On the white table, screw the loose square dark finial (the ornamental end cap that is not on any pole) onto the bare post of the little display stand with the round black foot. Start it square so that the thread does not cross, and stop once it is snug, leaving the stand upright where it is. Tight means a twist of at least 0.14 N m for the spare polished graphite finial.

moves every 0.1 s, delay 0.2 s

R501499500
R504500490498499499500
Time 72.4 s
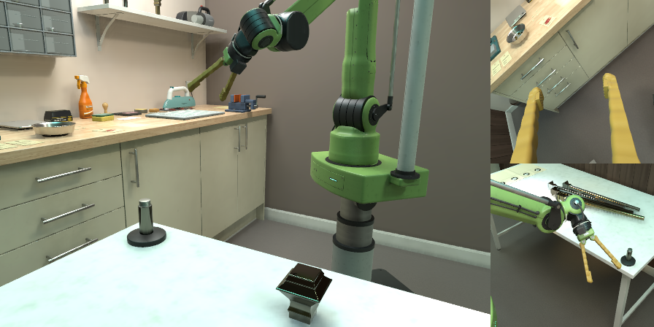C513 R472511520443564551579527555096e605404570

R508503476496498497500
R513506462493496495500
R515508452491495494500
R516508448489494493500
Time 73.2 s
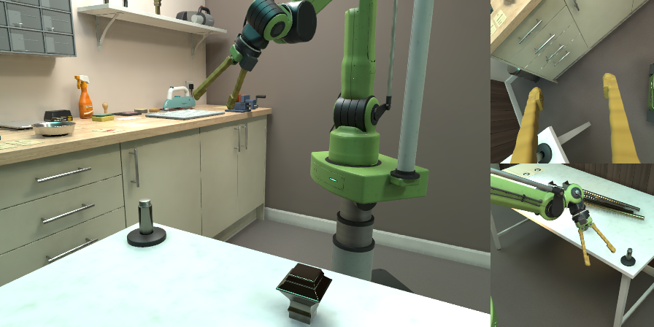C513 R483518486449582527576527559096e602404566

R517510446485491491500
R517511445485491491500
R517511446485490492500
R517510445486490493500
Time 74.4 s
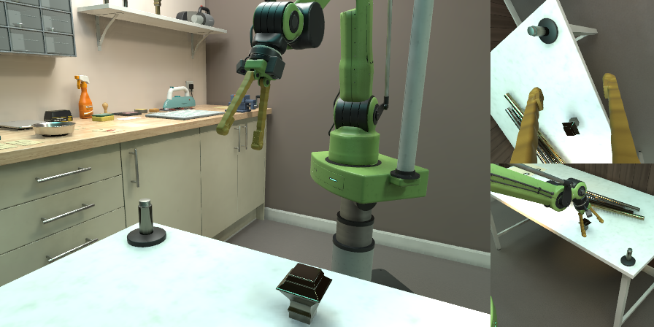C513 R502532421474591468560541568096e590408546

R516513448497493500500
R516514449499494500500
R516514449499494500500
R516515449500494499500
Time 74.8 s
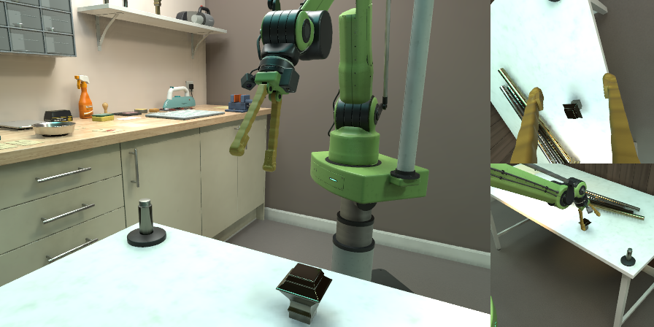C513 R509539396478590463553543573096e585413532

R517515450501494498500
R516515452506495496500
R515514457512496494500
R513513462515497493500
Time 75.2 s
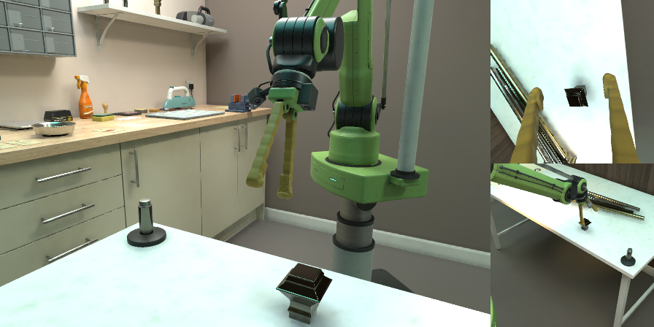C513 R516546375485593467549536579096e581421515

R512512467516497493500
R511511471515498493500
R510511473513498494500
R510510476510499495500
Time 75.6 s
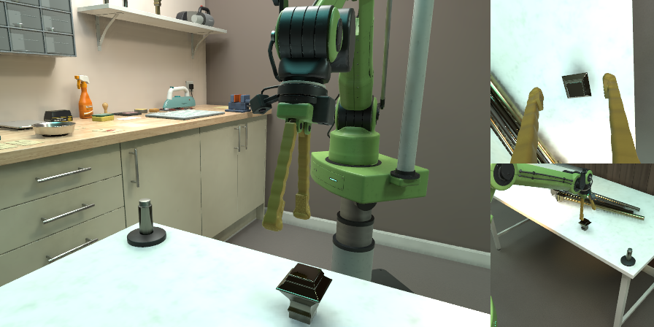C513 R520551363494599487548515586096e576436495

R509509478508500496500
R506506485506500497500
R503502493
hold
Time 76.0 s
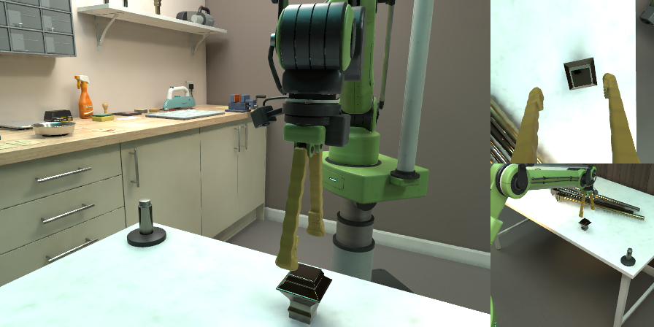C513 R523555354500600500548500588096e574450482

hold
hold
hold
hold
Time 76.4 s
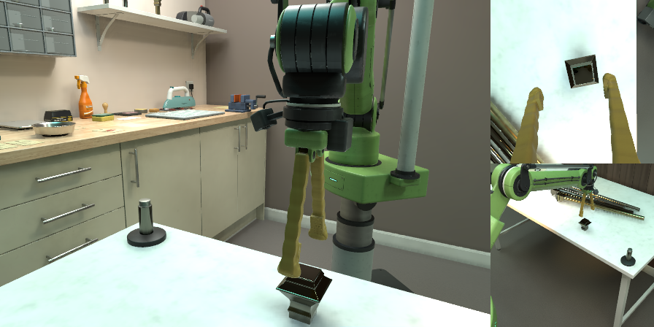C513 R523555353500600500548500588096e574451481

R502498501
hold
hold
hold
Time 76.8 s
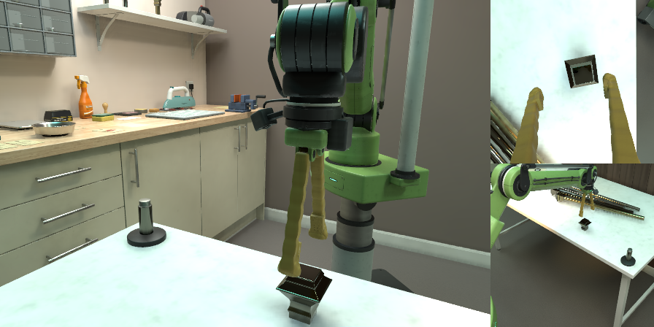C513 R524554354500600500548500588096e574450481

R503501508
R505504515
R505512514
R504521508
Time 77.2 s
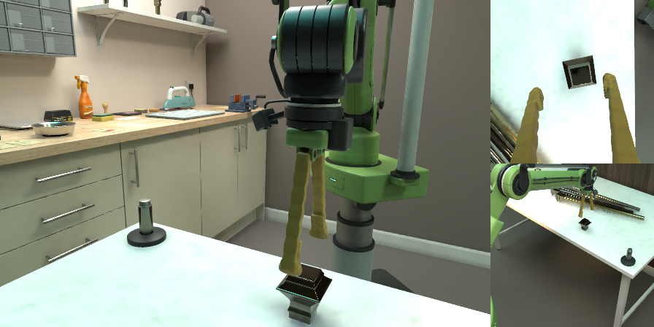C513 R524555357500600500548500588096e574448483

R502526503500501500500
R501523502
R501520500
R501517500500500500481
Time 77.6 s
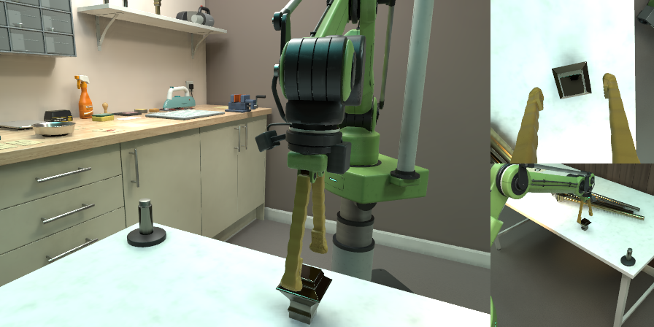C513 R525566359500600499549500587096e574449483

R501513500
R501510501
R501505500
R501501500
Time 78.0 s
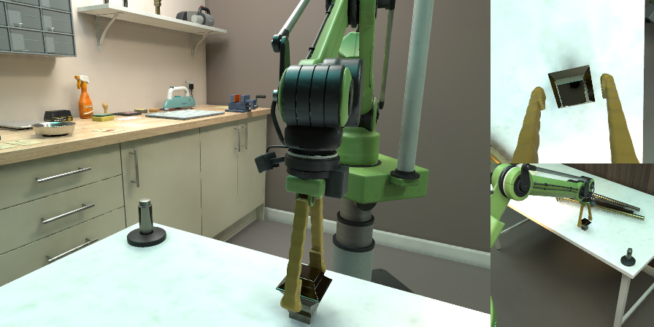C513 R525572359500600499549500587078e573452481

hold
R501499501500500500469
hold
hold
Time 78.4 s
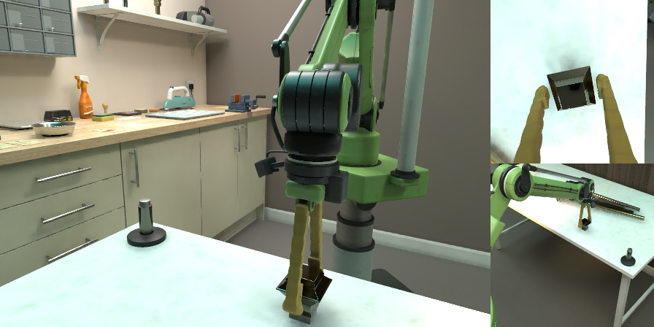C513 R525572359500600499549500587077e573452481

hold
hold
hold
hold
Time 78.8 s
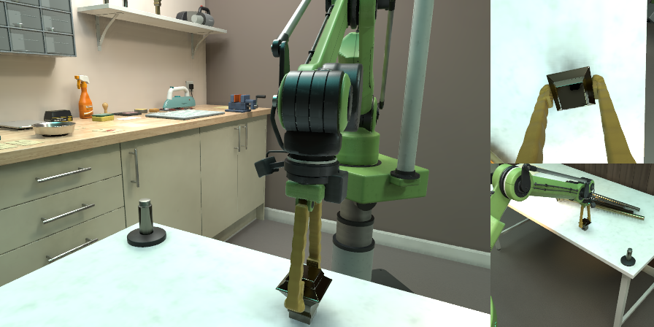C513 R525572359500600499549500587062e573452481

hold
hold
hold
R498484502500499500500
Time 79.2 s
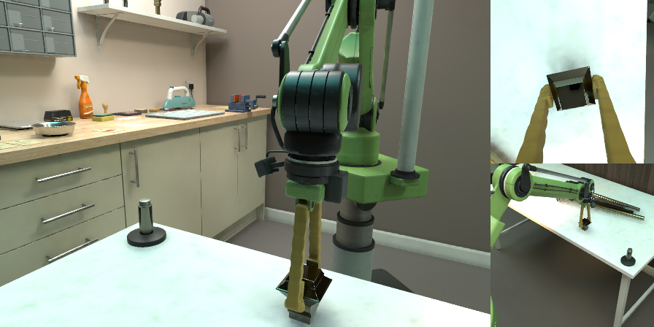C513 R525572359500600499549500587061e573452481

R494470506
R486461513500497500500
R478462519500495501500
R471466526500495500500
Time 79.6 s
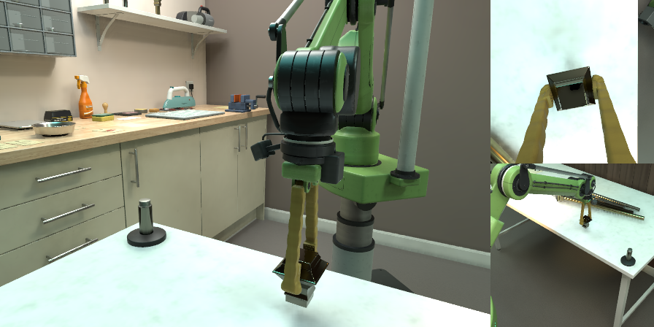C513 R521560362500600500546500589061e573447485

R468470529500494500500
R464476531500493500500
R464479532500493501500
R463483533500493501500
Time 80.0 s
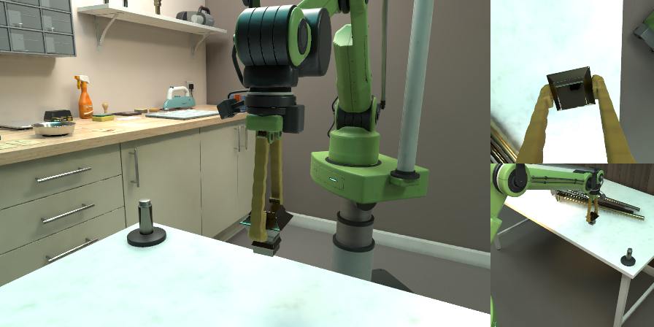C513 R508550373501600499538500592061e569440494

R462486534501492501500
R461488534501492500500
R461490534500492500500
R461492534500493501500
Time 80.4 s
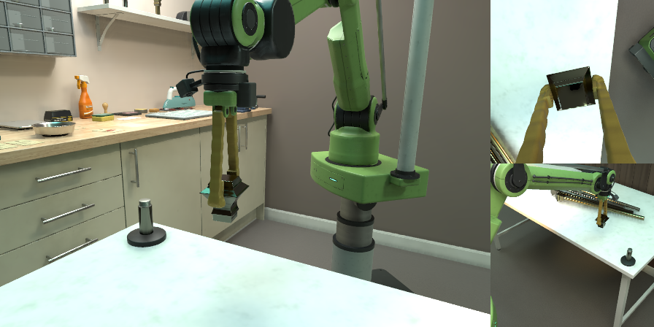C513 R489544388501600499527500596061e564435502

R461494535500493501500
R461496534501493501500
R461498534501493501500
R464500532500494500500
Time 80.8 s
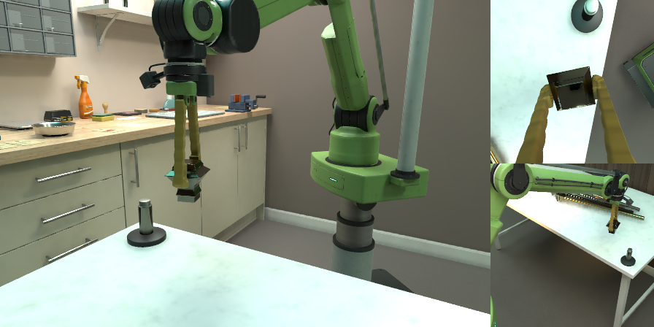C513 R474542401500600499517501598061e559433509

R467502530500495500500
R471503526500496501500
R475505522501497501500
R480506518
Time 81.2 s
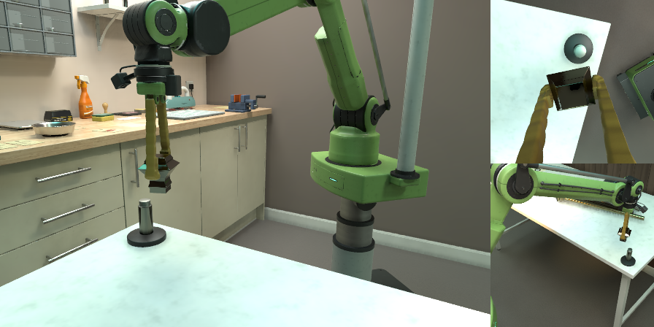C513 R458544415500600499509501600061e553433514

R484506514500499500500
R492502508
hold
hold
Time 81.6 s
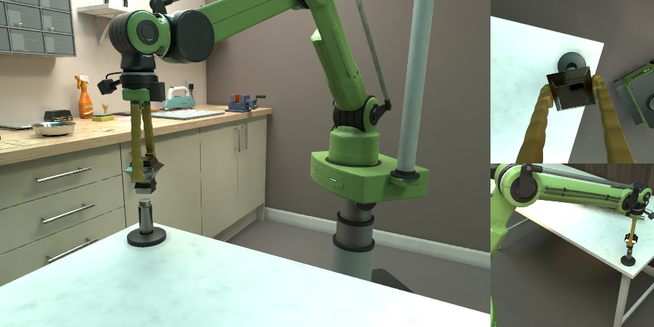C513 R452546420501600499508501600061e550434515

hold
hold
R501502499
R500505498
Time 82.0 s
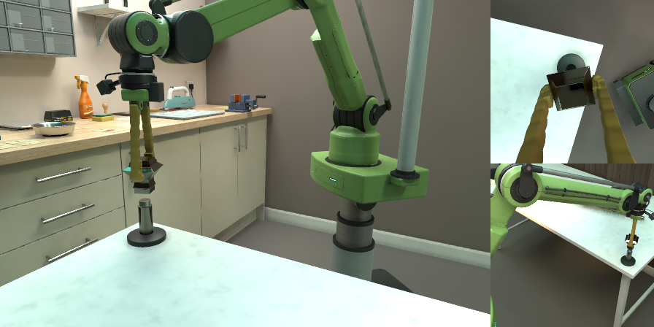C513 R452546419500600499508501600061e550434515

R500506498
R501504500
R501503500
R501503500
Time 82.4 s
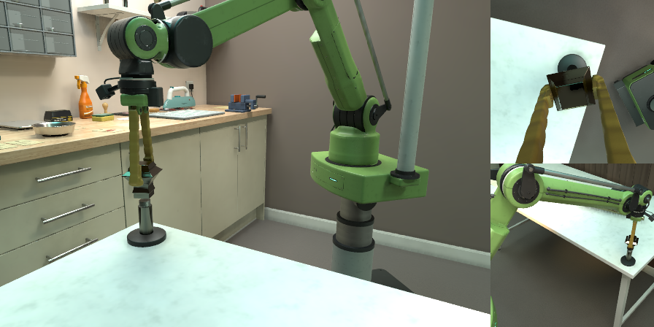C513 R452549419500600499508501600061e549436514

R501502500
R501501500
R501501500
R501501500
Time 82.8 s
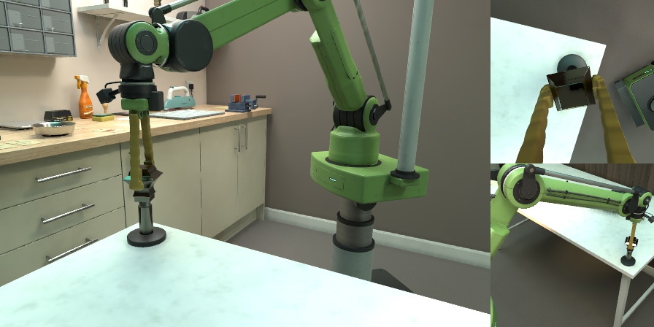C513 R452551419500600500508500600061e548436514

hold
hold
R501502500500517500500
R501502500500534500500
R501503500500544500500
